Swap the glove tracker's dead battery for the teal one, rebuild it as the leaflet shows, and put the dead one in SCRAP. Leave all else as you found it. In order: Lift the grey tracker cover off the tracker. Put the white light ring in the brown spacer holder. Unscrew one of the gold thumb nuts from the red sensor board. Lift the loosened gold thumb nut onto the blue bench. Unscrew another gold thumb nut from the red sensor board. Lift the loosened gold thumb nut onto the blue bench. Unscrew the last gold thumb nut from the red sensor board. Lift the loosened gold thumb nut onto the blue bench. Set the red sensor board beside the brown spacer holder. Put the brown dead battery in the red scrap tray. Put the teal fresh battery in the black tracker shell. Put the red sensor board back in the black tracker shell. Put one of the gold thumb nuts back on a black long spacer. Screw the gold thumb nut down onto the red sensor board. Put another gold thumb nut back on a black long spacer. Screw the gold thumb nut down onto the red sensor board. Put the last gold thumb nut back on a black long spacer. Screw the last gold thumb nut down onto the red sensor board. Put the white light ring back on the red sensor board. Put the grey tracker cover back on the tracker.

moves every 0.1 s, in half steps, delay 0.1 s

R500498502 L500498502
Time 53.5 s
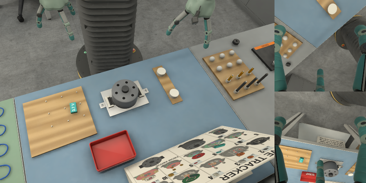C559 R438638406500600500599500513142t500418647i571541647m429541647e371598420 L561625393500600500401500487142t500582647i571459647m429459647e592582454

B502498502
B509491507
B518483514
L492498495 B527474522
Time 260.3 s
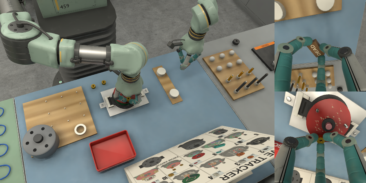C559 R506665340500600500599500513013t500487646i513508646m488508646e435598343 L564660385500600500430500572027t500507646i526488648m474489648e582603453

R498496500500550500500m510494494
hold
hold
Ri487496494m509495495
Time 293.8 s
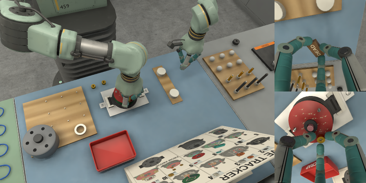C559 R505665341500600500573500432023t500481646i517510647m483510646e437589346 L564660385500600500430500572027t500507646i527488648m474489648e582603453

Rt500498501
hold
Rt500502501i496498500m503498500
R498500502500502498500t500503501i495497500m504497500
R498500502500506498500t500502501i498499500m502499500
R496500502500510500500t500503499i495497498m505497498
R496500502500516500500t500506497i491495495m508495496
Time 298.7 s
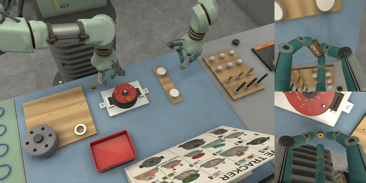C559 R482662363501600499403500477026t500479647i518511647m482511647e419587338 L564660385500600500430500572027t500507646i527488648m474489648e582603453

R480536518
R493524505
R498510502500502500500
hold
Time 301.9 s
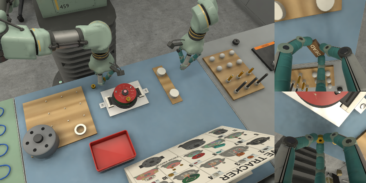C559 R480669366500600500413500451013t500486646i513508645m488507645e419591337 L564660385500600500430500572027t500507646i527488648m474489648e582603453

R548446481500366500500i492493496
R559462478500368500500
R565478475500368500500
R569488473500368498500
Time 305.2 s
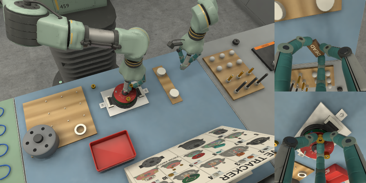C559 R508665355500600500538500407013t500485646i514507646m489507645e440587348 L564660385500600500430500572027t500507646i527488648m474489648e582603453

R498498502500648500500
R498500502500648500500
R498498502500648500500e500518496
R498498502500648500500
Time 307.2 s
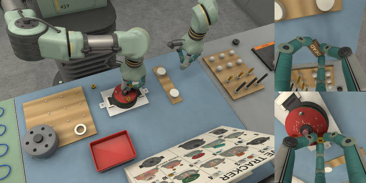C559 R508665355500600500580500560013t500485646i513507646m488506645e439598345 L564660385500600500430500572027t500507646i527488648m474489648e582603453

R496496500500598500500
R496496502500550500500
hold
R496498502
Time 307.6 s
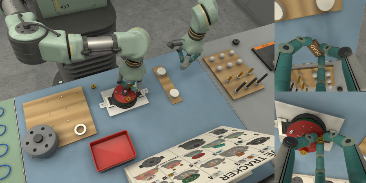C559 R508665355500600500599500510013t500485646i513507646m488506645e438600345 L564660385500600500430500572027t500507646i527488648m474489648e582603453

hold
Rt501506498i493495496m505496497
R496492502t500502499i497498499m502499499
R496488502500494500500t500499500i501500500m499500500
R498482502500474500500t500498500i502501500m498501500
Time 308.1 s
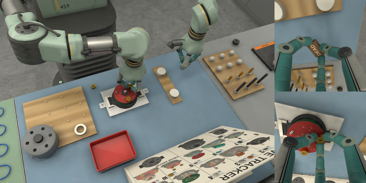C559 R508664355500600500599500511015t500485646i514508646m487507646e438599345 L564660385500600500430500572027t500507646i527488648m474489648e582603453

R498478502500448500500t500497500i502501500m497501500
R498480502498412500500
R498486502498382498500t500498500m498501500
R498494502500362500500t500498500i501501500m498502501
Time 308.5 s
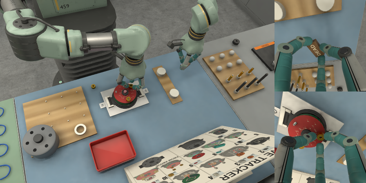C559 R508661355500600500585500553020t500482646i516509646m485508646e438595345 L564660385500600500430500572027t500507646i527488648m474489648e582603453

R496496502500356500500i501501500
R498496502500354500500i501501500
R498496502500354500500m499501500
R498496502500354500500
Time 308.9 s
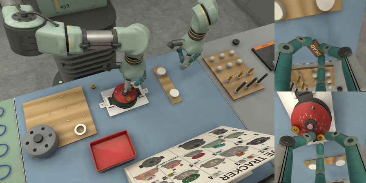C559 R508661355500600500514500599023t500480646i517510646m483510647e439592346 L564660385500600500430500572027t500507646i527488648m474489648e582603453

R496498502500354500500
R498498502500354500500
R498498502500354500500
R498496502500354500500 Lt501498499
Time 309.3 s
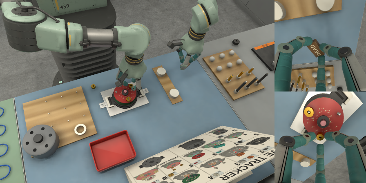C559 R508661355500600500441500581023t500480646i517510646m483510646e439590347 L564660385500600500430500572027t500507646i527488648m474489648e582603453

R496498502500352500500 Lt501498499
R496498502500352500500 Lt501498499
R498498502500354498500 Lt501498499
R498496502500354498500 Lt501498499
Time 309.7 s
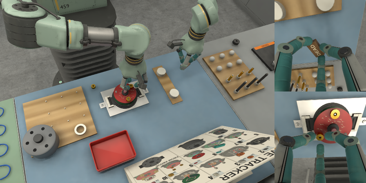C559 R508661355500600500400500494023t500480646i517510646m483510646e439588348 L564660385500600500430500572027t500507646i527488648m474489648e582603453

R498496500500354500500 Lt501498499
R496496500500354500500 Lt501498499
R498498502500354500500 Lt501498499
R496498502500354500500 Lt501498499
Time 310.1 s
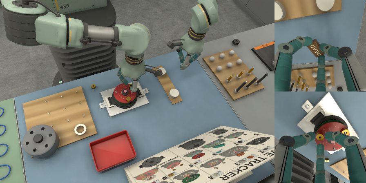C559 R508661355500600500441500419023t500480646i517510646m483510646e439586348 L564660385500600500430500572027t500507646i527488648m474489648e582603453

R496498502500354500500 Lt501498499
R496498502500354500500 Lt501498499
R498500502500354500500 Lt501498499
R498506500500354500500 Lt501498499
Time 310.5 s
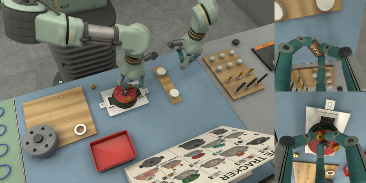C559 R508661355500600500525500403023t500480646i517510646m483510646e440585349 L564660385500600500430500572027t500507646i527488648m474489648e582603453

R498512500500362500500 Lt501498499
R498514502500402500500 Lt501498499
R498514502 Lt501498499
Lt501498499
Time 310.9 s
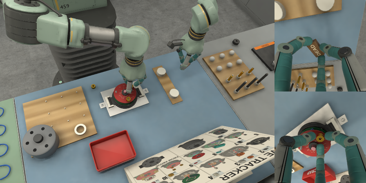C559 R508664355500600500578500437023t500480646i517510646m483510646e440586349 L564660385500600500430500572027t500507646i527488648m474489648e582603453

Lt501498499
Lt501498499
R496498502 Lt501498499
Lt501498499
Rt500504500i497498500m503498500 Lt501498499
R498498502500504500500i496498500m504498500 Lt501498499
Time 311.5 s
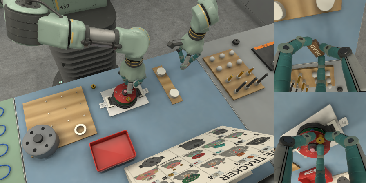C559 R508665355500600500578500438022t500481646i517509646m483510646e440587349 L564660385500600500430500572027t500507646i527488648m474489648e582603453

R498498502500510500500t500504500i496498500m504498500 Lt501498499
R498498502500526500500t500502499i497498499m503498499 Lt501498499
R498498500500546498500t500505498i494496497m506496497 Lt501498499
R498498500500582498500t500504498i495497497m505497497 Lt501498499
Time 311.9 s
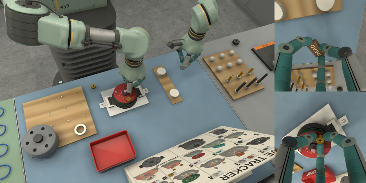C559 R508665355500600500572500431016t500484646i514508646m487508646e440587349 L564660385500600500430500572027t500507646i527488648m474489648e582603453

R496496500500614498500t500505498i494497497m505496497 Lt501498499
R496496502500636500500i493498497m505496497e502514496 Lt501498499
R496496502500644500500t500506497i492498496m506496496 Lt501498499
R498498502500646500500i491497496m506495496 Lt501498499
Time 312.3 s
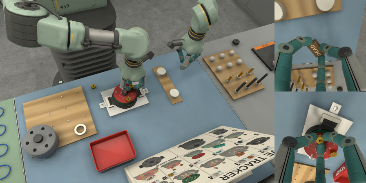C559 R508665355500600500514500401014t500485646i513507646m488508646e440588348 L564660385500600500430500572027t500507646i527488648m474489648e582603453

R496496500500648500500t500507497i491496495m507494496 Lt501498499
R496496500500648500500i490496495m508494496 Lt501498499
R496496500500648500500 Lt501498499
R496496502500646500500 Lt501498499
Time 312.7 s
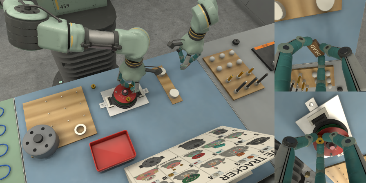C559 R508665355500600500424500435013t500485646i512506645m488508646e440590347 L564660385500600500430500572027t500507646i527488648m474489648e582603453

R496496502500646500500 Lt501498499
R496496502500646500500 Lt501498499
R496498502498646500500 Lt501498499
R496496502498648500500 Lt501498499
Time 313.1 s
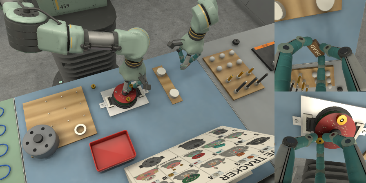C559 R508665355500600500401500517013t500485646i512506645m487508646e439591347 L564660385500600500430500572027t500507646i527488648m474489648e582603453

R496496502500648500500 Lt501498499
R496496502500648500500e500522496 Lt501498499
R498498502500646500500i492497496m508494495 Lt501498499
R498498502500646500500 Lt501498499
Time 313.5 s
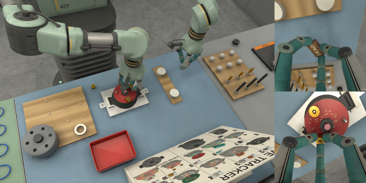C559 R508665355500600500451500587013t500485646i512507645m487508646e439594346 L564660385500600500430500572027t500507646i527488648m474489648e582603453

R498496502500646500500 Lt501498499
R496496502500648500500 Lt501498499
R496498502500648500500 Lt501498499
R498496502500648500500 Lt501498499
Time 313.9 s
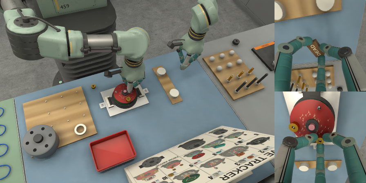C559 R508665355500600500537500593013t500486646i512507645m487508646e438597345 L564660385500600500430500572027t500507646i527488648m474489648e582603453

R498498502500646500500 Lt501498499
R498496502500646500500 Lt501498499
R498496502500638500500 Lt501498499
R498496502500598500500 Lt501498499
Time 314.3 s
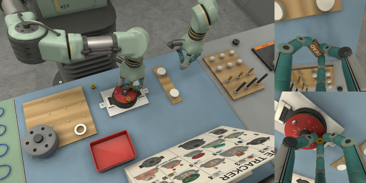C559 R508665355500600500591500541013t500486646i512507645m487508646e438599345 L564660385500600500430500572027t500507646i527488648m474489648e582603453

Lt501498499
Lt501498499
Lt501498499
Lt501498499
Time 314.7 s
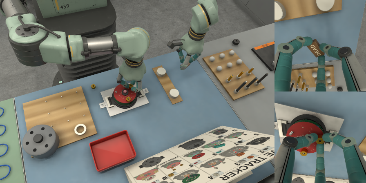C559 R508665355500600500599500510013t500486646i512507645m487508646e438601345 L564660385500600500430500572027t500507646i526488648m474489648e582603453

Lt501498499
Lt501498499i478504492
Lt501498499
R498494502 Lt501498499
Lt501498499
R498494502498502500500 Lt501498499
Rt500505497i494497497m507495496 Lt501498499
R496496502t500504498i496498498m505495497 Lt501498499
Lt501498499
